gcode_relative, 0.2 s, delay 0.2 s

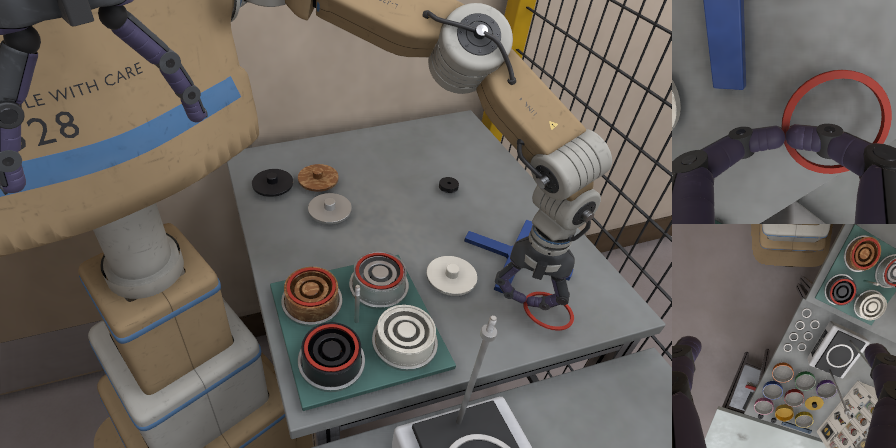R 282 -35 511, 0 0 -100, 0 100 0, 126, tips 0 -74 146, 0 74 147. L 430 483 26, 0 0 -100, 89 45 0, 0, tips 0 10 130, 0 -7 130. Base. Camera 660 -111 740, -57 45 -69, 63 78 -1

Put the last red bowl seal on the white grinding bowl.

T2 G91 G1 X-0.8 Y-0.2 Z8.9 A0.0 B0.0 C0.0 S0.0
